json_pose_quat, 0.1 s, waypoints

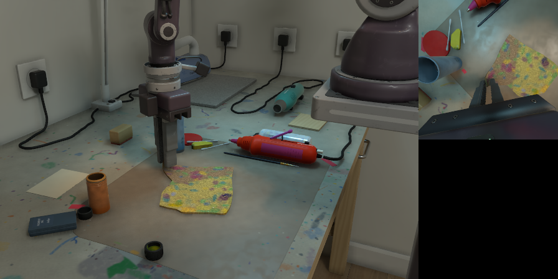R 480 -33 29, 0 0 -100, -90 43 0, 14. Camera 72 601 381, 41 -83 -38, -90 -44 -1
{"arm": {"position": [0.480, -0.033, 0.029], "rotation": [0.000, -0.532, 0.846, 0.000], "gripper": 0.014}}

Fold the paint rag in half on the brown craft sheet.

{"arm": {"position": [0.467, -0.029, 0.089], "rotation": [0.000, -0.622, 0.783, -0.001], "gripper": 0.054}}
